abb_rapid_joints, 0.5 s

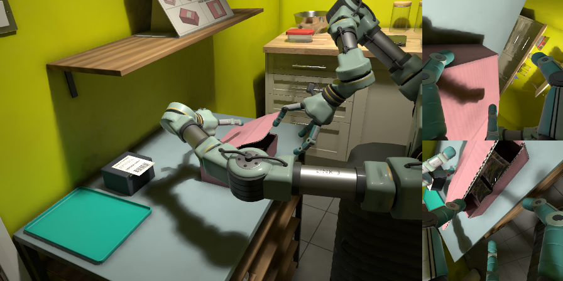R joints 130 13 -99 135 -126 94 88, 398 5 949, 62 10 -78, -77 -12 -63, 101, tips 0 -56 146, 52 30 147, -52 30 147. L joints 89 20 -76 50 -71 86 -40, 640 -1 926, -4 -86 -51, 78 -35 52, 134, tips 0 75 146, 67 -35 146, -64 -37 147. Torso joints 183. Base. Camera 159 848 1413, 46 -75 -48, -87 -48 -8
T_ROB_R: MoveAbsJ [130.2,12.5,-98.7,134.7,-125.8,93.5,87.8], vmax, fine, tool0;
T_ROB_R: g_MoveTo 101.4;
T_ROB_R: Set_thumb [0.0,-56.5,146.4];
T_ROB_R: Set_index [51.9,30.0,146.6];
T_ROB_R: Set_middle [-51.8,29.7,146.7];
T_ROB_L: MoveAbsJ [88.9,19.5,-76.2,50.2,-71.4,86.4,-39.5], vmax, fine, tool0;
T_ROB_L: g_MoveTo 134.1;
T_ROB_L: Set_thumb [0.0,74.9,146.4];
T_ROB_L: Set_index [67.4,-34.6,145.9];
T_ROB_L: Set_middle [-64.5,-37.2,146.6];
Set_torso [183.2];
Set_base [0.0,0.0,0.0];

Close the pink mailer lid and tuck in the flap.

T_ROB_R: MoveAbsJ [129.2,12.5,-99.4,134.1,-126.0,93.0,87.5], vmax, fine, tool0;
T_ROB_R: g_MoveTo 107.1;
T_ROB_R: Set_thumb [0.0,-64.7,146.8];
T_ROB_R: Set_index [52.3,29.8,146.4];
T_ROB_R: Set_middle [-52.1,29.8,146.7];
T_ROB_L: MoveAbsJ [88.8,19.5,-76.2,50.5,-71.3,86.2,-38.7], vmax, fine, tool0;
T_ROB_L: g_MoveTo 131.9;
T_ROB_L: Set_thumb [0.0,74.8,146.5];
T_ROB_L: Set_index [59.3,-40.6,147.0];
T_ROB_L: Set_middle [-64.8,-37.5,146.5];
